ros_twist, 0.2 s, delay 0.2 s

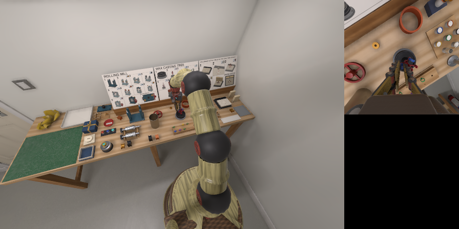R 693 -94 102, -8 -13 -99, -51 -85 15, 12. Camera 53 168 890, 59 -19 -79, -30 -95 0

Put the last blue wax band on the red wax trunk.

twist: {linear: {x: -0.013, y: 0.024, z: 0.104}, angular: {x: 0.00, y: 0.01, z: 0.04}}
gripper: {position: 0.023}
